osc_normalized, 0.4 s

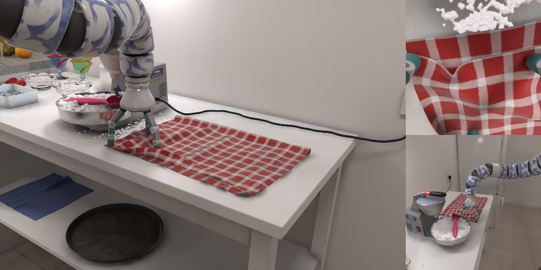R 567 -225 16, 0 1 -100, 77 -64 -1, 134, tips 0 -74 147, 64 37 147, -66 38 147. Camera -137 -893 406, 78 51 -36, 56 -83 3

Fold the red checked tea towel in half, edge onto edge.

[-0.014, 0.036, 0.004, 0.001, 0.001, 0.058, -0.99, 0.000, -0.006, 0.001, 0.014, 0.008, 0.001, 0.023, -0.013, 0.006]
